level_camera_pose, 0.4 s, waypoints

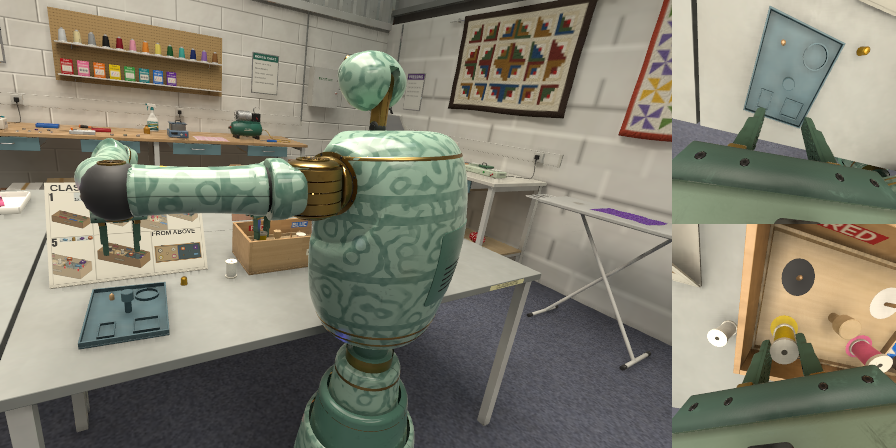R -209 451 1186, 0 100 0, 53 0 85, 34. L -469 376 809, 0 100 0, 83 0 55, 52. Base. Camera 1368, 3 31 95, 99 -10 0
R448613547500600500553500585034 L383594452500600500583500555052 B500500500

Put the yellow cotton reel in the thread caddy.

R448615546500600500553500585000
